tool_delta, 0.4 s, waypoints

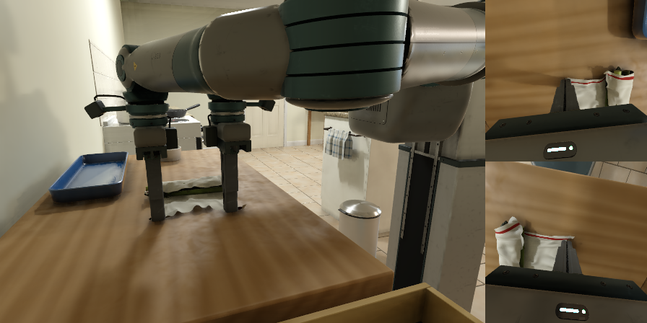R -28 222 533, 0 100 0, 31 0 -95, 2. L -163 222 499, 0 100 0, -30 0 95, 2. Base. Camera 235, 0 24 97, 100 2 0

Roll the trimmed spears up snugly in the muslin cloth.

R499498499500500501498 L501501499500500500499 B500500500
